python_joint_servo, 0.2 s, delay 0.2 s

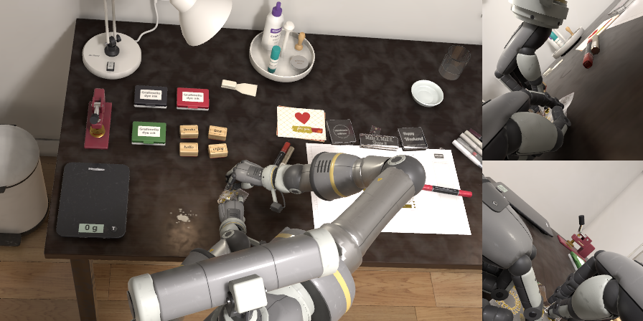R joints 103 92 -125 105 57 15 15, 535 -411 785, 37 16 -91, 84 37 41, 0, tips 12 35 106, 18 44 106, 3 42 107, -11 38 102, -23 40 92. L joints 61 -19 -88 70 -9 -51 57, 478 -368 749, 25 -25 -94, -63 69 -35, 0, tips 27 -65 80, 24 -93 102, 5 -33 54, -8 -32 50, -18 -32 46. Torso joints 170. Camera -20 426 2360, 31 -48 -82, -72 -68 12
right.servo_j([1.801, 1.610, -2.175, 1.835, 1.002, 0.262, 0.262])
right.gripper.move(0.000)
right.move_thumb(0.012, 0.035, 0.106)
right.move_index(0.018, 0.044, 0.106)
right.move_middle(0.003, 0.042, 0.107)
right.move_ring(-0.011, 0.038, 0.102)
right.move_little(-0.023, 0.040, 0.092)
left.servo_j([1.071, -0.332, -1.542, 1.228, -0.158, -0.892, 1.001])
left.gripper.move(0.000)
left.move_thumb(0.027, -0.065, 0.080)
left.move_index(0.024, -0.093, 0.102)
left.move_middle(0.005, -0.033, 0.054)
left.move_ring(-0.008, -0.032, 0.050)
left.move_little(-0.018, -0.032, 0.046)
torso.move(0.170)

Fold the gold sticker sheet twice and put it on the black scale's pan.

right.servo_j([1.532, 1.608, -1.910, 1.838, 1.027, 0.269, 0.245])
right.move_thumb(0.014, 0.052, 0.100)
right.move_index(0.017, 0.033, 0.102)
right.move_middle(0.004, 0.036, 0.104)
right.move_ring(-0.011, 0.039, 0.102)
left.servo_j([1.074, -0.334, -1.540, 1.227, -0.151, -0.899, 0.992])
left.move_thumb(0.027, -0.066, 0.079)
left.move_index(0.024, -0.087, 0.104)
left.move_middle(0.004, -0.033, 0.054)
left.move_ring(-0.008, -0.032, 0.049)
left.move_little(-0.019, -0.031, 0.046)
torso.move(0.168)
